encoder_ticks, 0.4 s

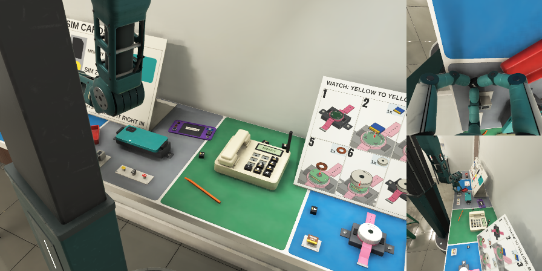R joints -89 6 74 32 -82 95, 49 310 3, 13 -11 -98, 98 -15 15, 16, tips 0 -18 137, 13 8 136, -14 8 136. Torso joints 841. Base. Camera -268 -554 734, 55 57 -61, 72 -69 0
1039,2122,2887,2412,1121,3124,16,0,-18,137,13,8,136,-14,8,136,841,0,0,2048

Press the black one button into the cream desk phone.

1052,2096,2973,2414,1074,3157,1,0,-13,134,9,5,134,-8,3,133,841,0,0,2048
